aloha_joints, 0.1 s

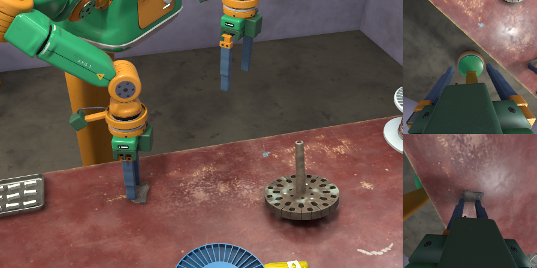R joints -31 114 -1 127 85 -52 19, 259 -292 14, 0 -2 -100, 44 -90 2, 27. L joints 97 5 -84 89 -83 97 -95, 327 -16 135, 0 0 -100, 0 -100 0, 80. Torso joints 708. Camera 681 -776 641, -39 68 -62, 86 50 1
[1.698, 0.095, -1.467, 1.558, -1.443, 1.688, -1.663, 1.00, -0.536, 1.984, -0.022, 2.224, 1.492, -0.903, 0.338, 0.33, 0.708]

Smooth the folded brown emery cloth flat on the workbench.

[1.701, 0.093, -1.466, 1.554, -1.441, 1.691, -1.665, 1.00, -0.507, 1.979, -0.039, 2.224, 1.520, -0.914, 0.313, 0.34, 0.707]
